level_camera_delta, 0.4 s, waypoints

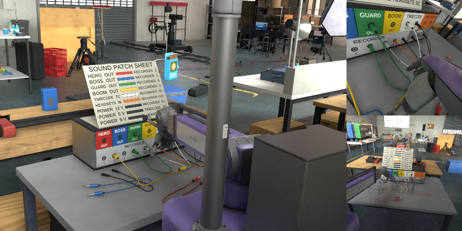R -45 630 1581, -29 96 1, 35 10 93, 65, tips 15 -10 122, 16 104 118, 6 36 87, -9 31 78, -19 32 71. Base. Camera 751, 1 28 96, 100 -4 0

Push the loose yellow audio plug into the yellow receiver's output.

R507502502501514499485t500512499i499489502m500500499r500499499l501499499 B500500500
